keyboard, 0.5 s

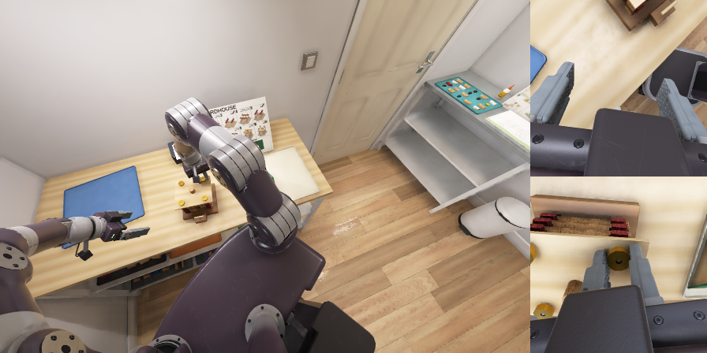R -289 759 451, 0 100 0, 88 0 48, 25. L -472 682 216, 28 88 39, 81 0 -58, 94. Base. Head -52 59. Camera 891, 0 85 52, 100 0 0

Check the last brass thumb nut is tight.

R> f1 w1 e19 x8
